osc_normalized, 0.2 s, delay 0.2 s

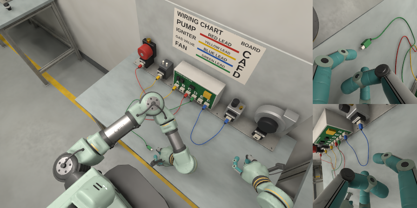R 559 -206 1084, 56 53 -64, -50 -41 -76, 36, tips 0 28 103, 22 12 147, -21 12 147. L 354 105 931, -5 68 -73, -5 73 68, 36, tips 0 -28 102, 21 -13 147, -22 -12 147. Base. Camera 155 -128 1896, 35 39 -85, 71 -71 -3

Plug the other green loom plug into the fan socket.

[0.000, 0.000, 0.000, 0.000, 0.000, 0.000, 0.50, 0.000, 0.000, 0.000, 0.000, 0.000, 0.000, 0.000, 0.000, 0.000, -0.004, 0.126, -0.050, 0.000, 0.000, 0.000, 0.50, 0.000, 0.000, 0.000, 0.000, 0.000, 0.000, 0.000, 0.000, 0.000, 0.000, 0.000, 0.000]
